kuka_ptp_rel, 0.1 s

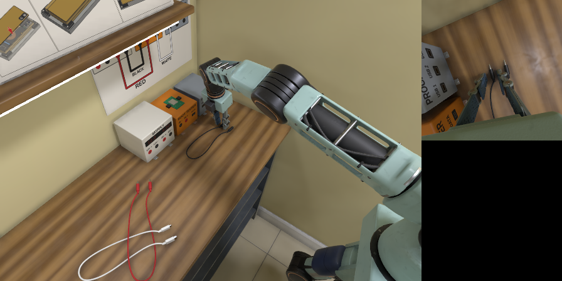R joints 14 77 -33 49 22 56 69, 609 -372 24, -5 -24 -97, -97 23 0, 29. Torso joints 409. Camera 306 336 761, 30 -60 -74, -89 -46 2

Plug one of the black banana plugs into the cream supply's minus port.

PTP_REL {A1 0.09, A2 0.06, A3 -0.03, A4 -0.27, A5 -0.09, A6 0.27, A7 -0.04}
GRIP(18.9)
